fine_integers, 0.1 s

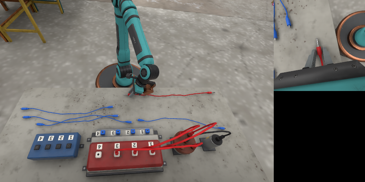R 460 -126 15, -15 -40 -90, -93 36 0, 24. Base. Camera 892 -355 720, -50 32 -81, 44 89 8
46039,-12625,1539,15534,-22773,3496,2357,0,0,0

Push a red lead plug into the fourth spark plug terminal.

46040,-12621,1546,15538,-22774,3493,0,18,1,0
